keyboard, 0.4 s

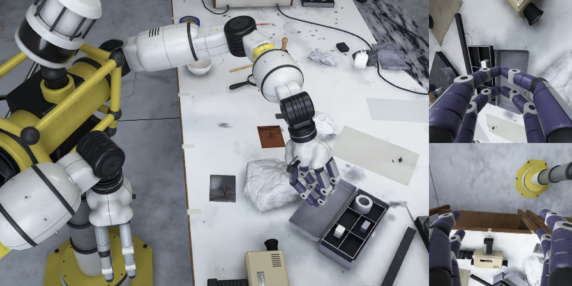R -236 1130 716, 0 100 0, -18 0 98, 202, tips 29 -117 235, 29 116 235, -29 116 235, -29 -116 235. L 386 1239 953, 33 91 -27, -71 43 56, 0, tips 29 11 234, 29 -8 234, -29 -9 235, -29 10 235. Camera 1413, 2 72 69, 100 -3 0

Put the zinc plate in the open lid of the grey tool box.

L> a50 r1 w35 k7 q26 j5 z54 thumb 0 52 10 index 0 -61 16 middle 0 -61 16 ring 0 61 16
